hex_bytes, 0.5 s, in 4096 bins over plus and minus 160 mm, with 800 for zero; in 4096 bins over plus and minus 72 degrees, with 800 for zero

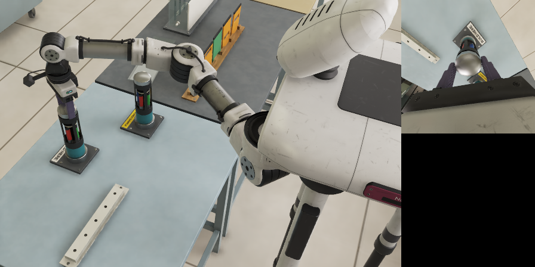R -362 975 1027, -1 100 0, -60 0 80, 58. Base. Camera 1205, 3 72 69, 100 -5 0

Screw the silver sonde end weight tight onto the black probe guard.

7FC8087FD8087FBE718FF800800800
